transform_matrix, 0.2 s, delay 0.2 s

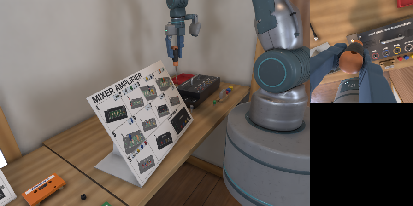R 514 -185 1043, 0 0 -100, -52 -85 0, 31. Base. Camera -46 691 1282, 58 -69 -43, -78 -62 -7
matrix: 0.853 -0.522 -0.005 0.514 -0.522 -0.853 -0.001 -0.185 -0.004 0.003 -1.000 1.043; gripper: 0.031
base: 0.000 0.000 0.000

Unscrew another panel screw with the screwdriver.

matrix: 0.537 -0.843 -0.010 0.513 -0.843 -0.537 0.000 -0.204 -0.005 0.008 -1.000 1.066; gripper: 0.022
